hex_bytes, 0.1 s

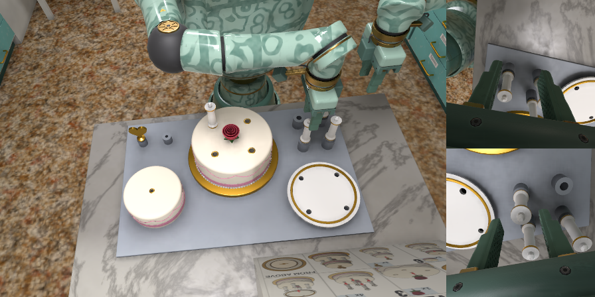R 167 639 485, 0 100 0, -8 0 100, 44. L 305 604 562, 0 100 0, 8 0 -100, 44. Base. Camera 784, -5 84 53, 100 6 0

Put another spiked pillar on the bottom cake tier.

8007F88698008008009A880080080080080080099F800800800
